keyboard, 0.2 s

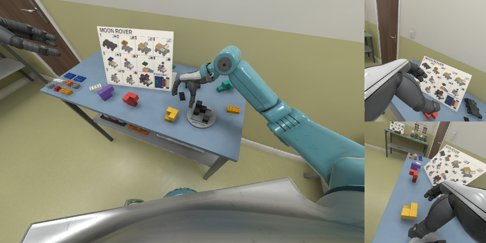R 0 378 367, -27 93 -26, -69 0 72, 85, tips 15 -3 124, 21 96 126, 4 97 125. L -341 154 340, 66 58 48, 59 0 -81, 69, tips 15 -5 124, 21 -88 125, 4 -89 126. Base. Camera 526, 0 83 55, 100 0 0

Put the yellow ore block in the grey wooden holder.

R> d1 f2 s2 i3 q7 l3 x1
